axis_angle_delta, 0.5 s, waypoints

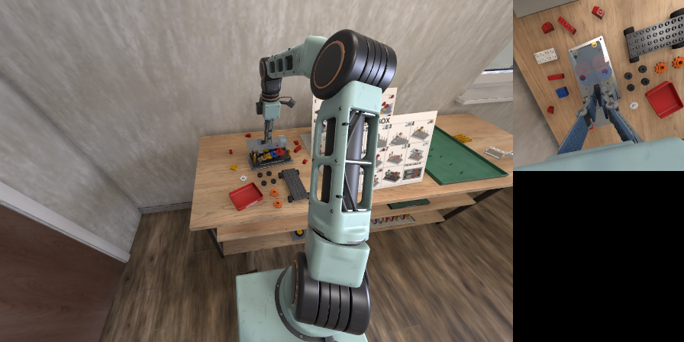R 606 -12 135, 0 -1 -100, -100 -3 0, 11. Base. Head -8 48. Camera -2 124 605, 66 -9 -74, -14 -99 0

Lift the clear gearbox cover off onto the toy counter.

position: 0.4 5.5 2.3; rotation: 0.00 0.03 -1.00 18.0; gripper: 0.0
head: 0.2 -0.1
